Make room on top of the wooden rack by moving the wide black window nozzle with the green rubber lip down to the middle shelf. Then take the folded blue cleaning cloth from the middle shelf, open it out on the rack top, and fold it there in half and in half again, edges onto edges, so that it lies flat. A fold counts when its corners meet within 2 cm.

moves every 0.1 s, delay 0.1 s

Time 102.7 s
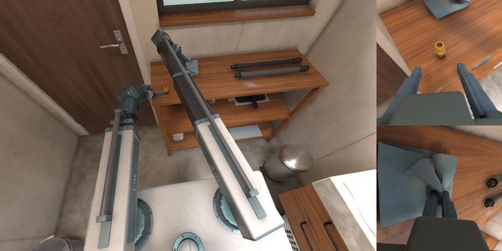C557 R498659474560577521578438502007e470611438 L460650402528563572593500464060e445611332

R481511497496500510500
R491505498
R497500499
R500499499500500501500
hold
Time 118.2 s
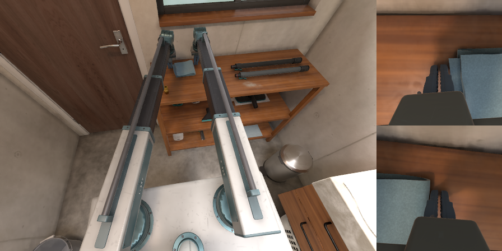C557 R513672488495597526599500517004e519611448 L470672481494597525597500524004e470611439

L505497502
L505497502
L504497501
L503497500
L501497500
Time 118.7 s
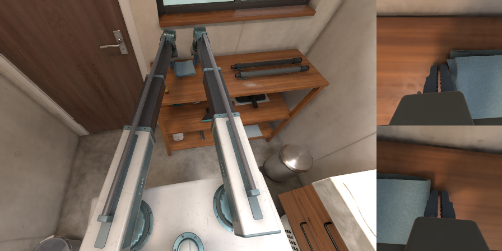C557 R513672488495597526599500517004e518611448 L473672482494597525597500524004e472611441

hold
hold
hold
hold
R499497499
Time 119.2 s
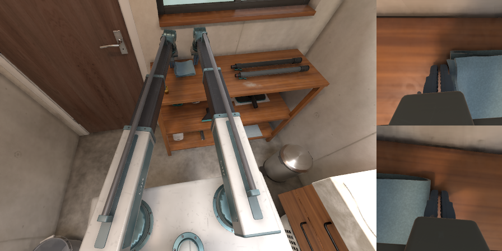C557 R513672488495597526599500517004e518611448 L473672482494597525597500524004e473611441

hold
hold
hold
R501495499503499500500
R501493499507499501500
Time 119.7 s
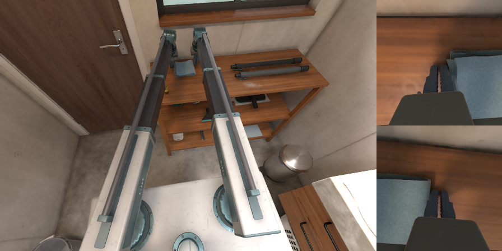C557 R513671488495596526599500517004e518611448 L473672482494597525597500524004e473611441

R502489499511498502500
R502486500513496503500
R500483499515492504500
R498481499515487505500
R495480498515483505500
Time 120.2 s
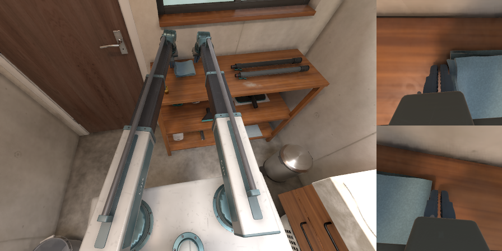C557 R513666488486588546596501527004e523611436 L473672482494597525597500524004e473611441

R490479498514481505500
R484483497510478505500
R478489496505476504500
R473494496502475502500
R470496495501474501500
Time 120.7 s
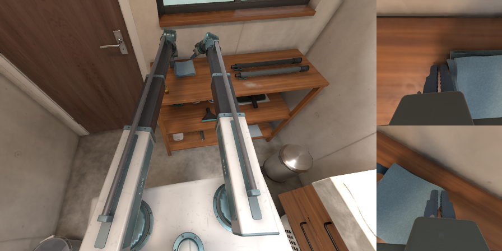C557 R505659487459577550578501563004e531611431 L473672482494597525597500524004e473611441

R470497494500475500500
R471499494499476499500
R473502495499479497500
R475504495499482496500
R480503495499486496500
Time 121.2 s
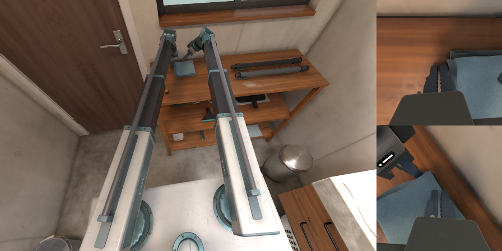C557 R489660485444578527544500590004e527611442 L473672482494597525597500524004e473611441

R487502497499491497500
R494500498499495498500
R498498499
L500497499
R500497499
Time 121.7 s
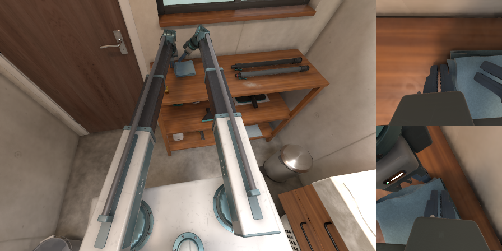C557 R485662484444581519533500595004e522611447 L473672482494597525597500524004e473611441

R499497499500501500500
R495498502500504500500
R490498504500506499500
R489500504500507498500
R490501504499506497500
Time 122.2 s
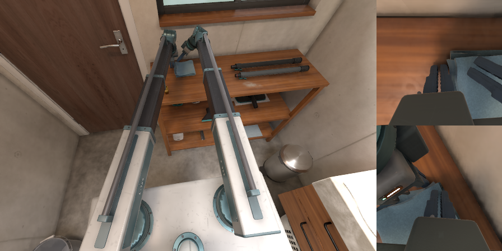C557 R482662485446581522539500592004e519611447 L473672482494597525597500524004e473611441

R493502502498504496500
R496504501498503495500
R498504499498502495500
R499503499498501495500
R499503499498500495500
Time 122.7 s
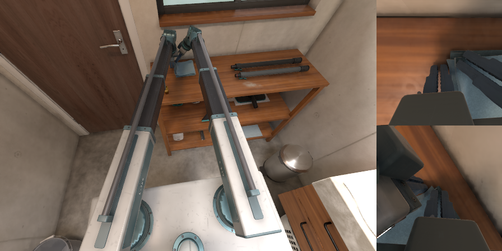C557 R480665486454586523544500590004e512611448 L473672482494597525597500524004e473611441

R499503499498500495500
R499503499498500495500
R498502499498500495500
hold
R498499499
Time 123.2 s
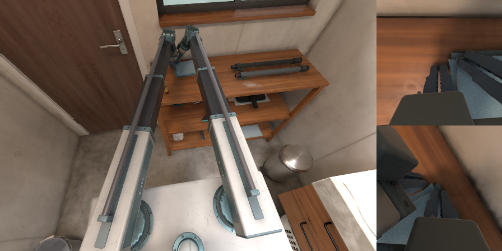C557 R480667486460590519544500590004e509611450 L472672482495597525597499524004e472611441

hold
hold
L499497498501500501500
R498497499501501500500 L495496496503501499500
R499494499502501503500 L489494494505501498500
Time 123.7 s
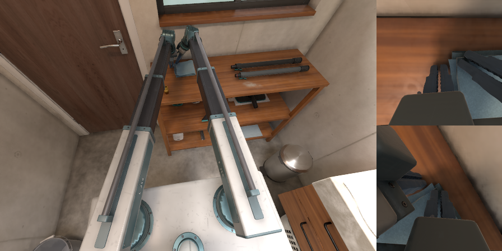C557 R480667486460590519544500590004e509611450 L472672482496597526597498524004e471611441

R502490499503500506500 L485492493508502498500
R506487498505501508500 L485489492511503499500
R509486496505503509500 L487487491513503500500
R512484495505504509500 L489485489514503501500
R515483496505505509500 L490484489513504501500
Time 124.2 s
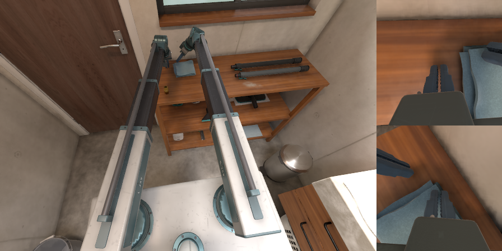C557 R482663486450582527547500588004e515611445 L465668478500590543598492518004e463611427

R513485496505505508500 L493486490511503500500
R509489497503503506500 L495490493508502500500
R504493498502501503500 L498494496
hold
hold
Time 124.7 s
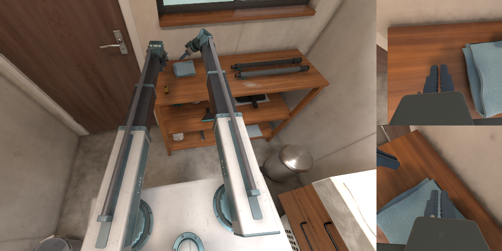C557 R487658484443575535552500586004e525611438 L462663474501583556599490512004e459611414

hold
R506494493501504502508 L499494493503502501506
R513489486503508504525 L497489486507505502518
R522484477505512506500 L495483477511508502500
R529482471506515508534 L494479471513510502529
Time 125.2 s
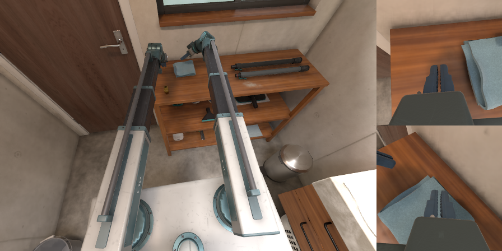C557 R491656481443571541558499581004e527611432 L462661471503579561599491507004e458611409

R533483466506516507500 L494479466513511502500
R534488463504515504531 L496481463511510502522
R535491462503514502500 L497486459508509502500
R535493461502513502511 L497491457505508502508
R536494461502513501500 L497493455503508501500
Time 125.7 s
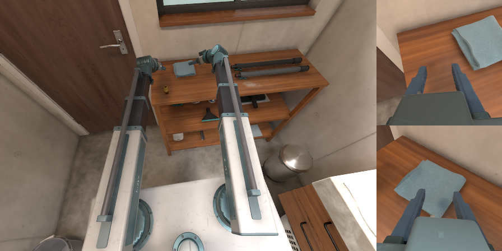C557 R509650462452562562579500562053e538611402 L459652451513566574599496487048e451611382

R535495461502513501505 L498494454503508501509
R534495460501512501500 L498495454502507501500
R533496459501510501500 L499495454502507500500
R533497457501508500500 L500496454502507500500
R531498456500507500500 L501498454501506501500
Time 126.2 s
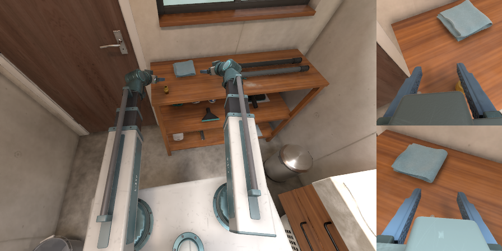C557 R528648440465559573590500543060e547611373 L458650426522563575596498473059e446611357

R531499456500507500500 L503499453500506501500
R529499458500506499500 L504499455500505501505
R523499466500505499500 L504500464500504501500
R516499476500504500500 L503500475
R508500488 L501500487499501500500
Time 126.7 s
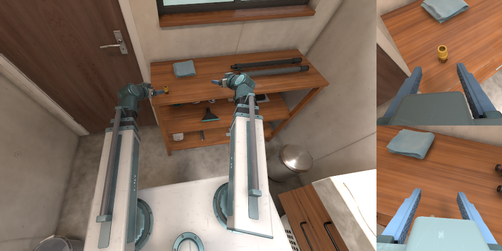C557 R543648419473559576594500533060e555611349 L459650404528563572593500464064e444611335

L500500496500501500497
L500499500
R500499499500500500500 L500499500500500500500
L500499499500500500507
hold
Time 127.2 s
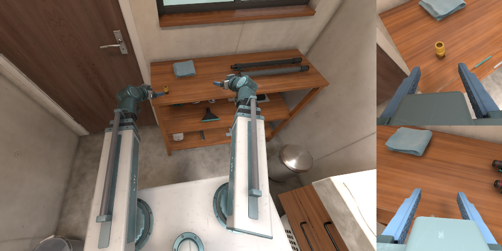C557 R544648418474559576595500532060e556611346 L459650402528563572593500463062e444611332

hold
hold
hold
hold
hold
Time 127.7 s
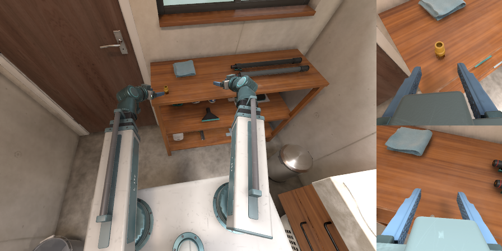C557 R544648418474559576595500532060e556611346 L459651402528563572593500463061e444611332

hold
hold
hold
hold
hold
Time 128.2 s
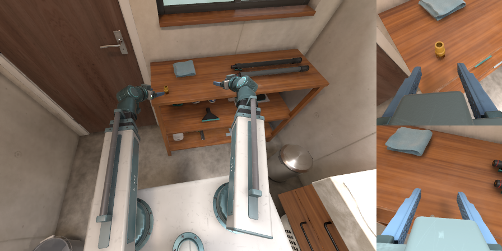C557 R544648418474559576595500532060e556611346 L459651402528563572593500463061e444611332

hold
hold
hold
hold
hold
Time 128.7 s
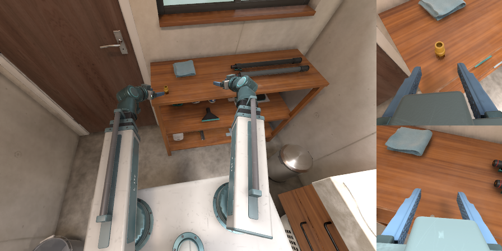C557 R544648418474559576595500532060e556611346 L459651402528563572593500463061e444611332

hold
hold
hold
hold
hold
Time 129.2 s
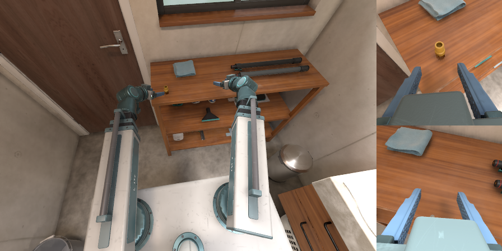C557 R544648418474559576595500532060e556611346 L459651402528563572593500463061e444611332

done
